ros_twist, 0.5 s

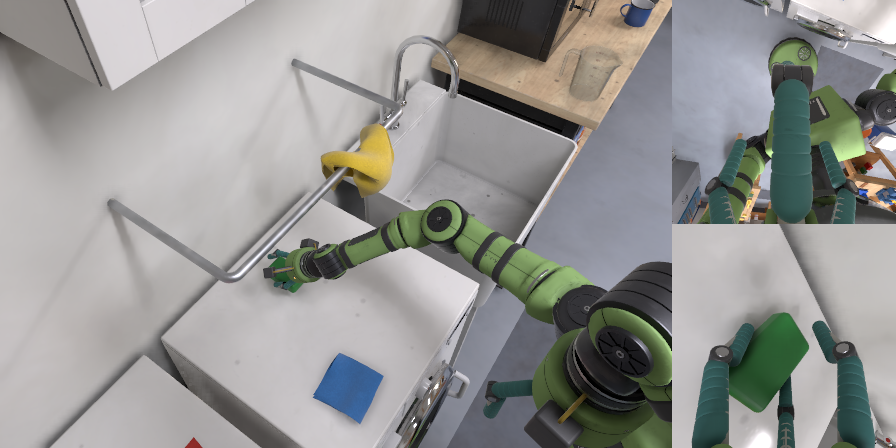R 539 -657 909, 49 -49 -72, 51 -51 70, 70. L 287 -15 1492, 0 0 -100, 0 -100 0, 102. Camera 521 117 2033, -10 -62 -78, -99 16 0

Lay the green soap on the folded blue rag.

right_twist: {linear: {x: -0.006, y: 0.006, z: 0.006}, angular: {x: 0.00, y: 0.00, z: 0.00}}
right_gripper: {position: 0.056}
left_twist: {linear: {x: 0.000, y: 0.000, z: 0.000}, angular: {x: 0.00, y: 0.00, z: 0.00}}
left_gripper: {position: 0.102}
